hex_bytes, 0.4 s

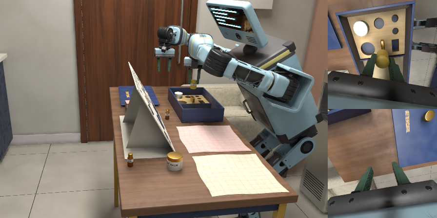R 19 453 1863, 0 100 0, -98 0 -17, 48. L 174 451 1622, 0 100 -1, 99 0 -17, 31. Base. Camera 589, 1 35 94, 100 -4 0

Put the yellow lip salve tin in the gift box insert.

4DB8CF7EF8008008008F2A4A73185B7FD8024DAC56800800800
